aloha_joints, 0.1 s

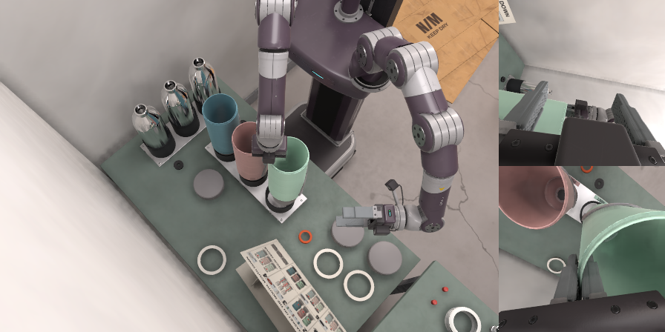R joints -42 49 5 80 -1 44 0, 432 140 427, 3 1 -100, -67 74 -1, 9. L joints 61 50 37 66 -105 -97 117, 429 415 493, 70 -71 0, 1 1 100, 94. Torso joints 846. Base. Camera 755 446 1574, -22 -27 -94, -71 70 -4
[1.067, 0.869, 0.647, 1.151, -1.829, -1.701, 2.039, 1.00, -0.728, 0.847, 0.096, 1.393, -0.017, 0.774, 0.003, 0.09, 0.846, 0.000, 0.000, 0.000]

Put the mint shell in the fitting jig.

[1.067, 0.869, 0.647, 1.151, -1.829, -1.701, 2.038, 1.00, -0.715, 0.847, 0.101, 1.399, -0.002, 0.785, 0.101, 0.00, 0.846, 0.000, 0.000, 0.000]
